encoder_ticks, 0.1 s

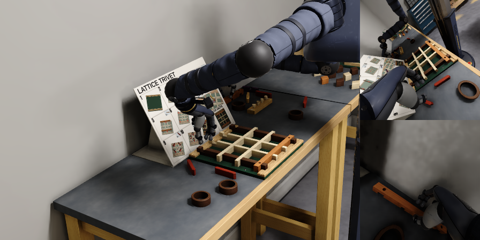R joints -4 16 4 101 2 -58 22, 492 -351 41, 7 -3 -100, 94 -34 7, 27, tips 15 25 124, 23 68 125, 7 67 125, -10 40 66, -21 39 60. L joints 73 66 -101 92 122 -65 -101, 413 308 142, 0 0 -100, 37 93 0, 23, tips 15 -28 124, 24 -66 126, 6 -66 126, -10 -40 66, -21 -39 59. Torso joints 886. Base. Camera -2 1783 866, 29 -87 -39, -95 -29 -6
1998,2228,2092,3197,2065,1383,2302,27,15,25,124,23,68,125,7,67,125,-10,40,66,-21,39,60,2877,2796,898,3099,3439,1309,900,23,15,-28,124,24,-66,126,6,-66,126,-10,-40,66,-21,-39,59,886,0,0,2048

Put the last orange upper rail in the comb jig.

1996,2225,2091,3179,2064,1405,2303,28,14,25,124,23,68,125,6,68,126,-10,40,66,-21,39,60,2876,2796,898,3098,3439,1309,900,24,15,-27,124,24,-66,126,6,-67,126,-10,-41,66,-21,-39,58,886,0,0,2048
